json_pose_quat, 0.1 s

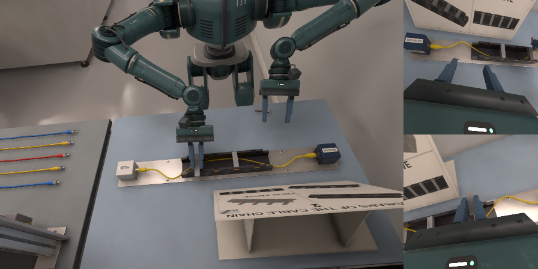R 621 -134 81, 77 -4 -64, -5 -100 -1, 15. L 502 128 125, 68 -11 -72, -14 -99 1, 60. Base. Camera 925 -85 673, -58 -4 -82, 5 100 -8
{"right": {"position": [0.621, -0.134, 0.081], "rotation": [0.009, 0.905, -0.025, 0.424], "gripper": 0.015}, "left": {"position": [0.502, 0.128, 0.125], "rotation": [0.033, 0.926, -0.064, 0.370], "gripper": 0.060}, "base": [0.000, 0.000, 0.000]}

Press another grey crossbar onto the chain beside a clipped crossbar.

{"right": {"position": [0.597, -0.091, 0.083], "rotation": [0.001, 0.908, -0.010, 0.420], "gripper": 0.000}, "left": {"rotation": [0.033, 0.927, -0.064, 0.369]}}
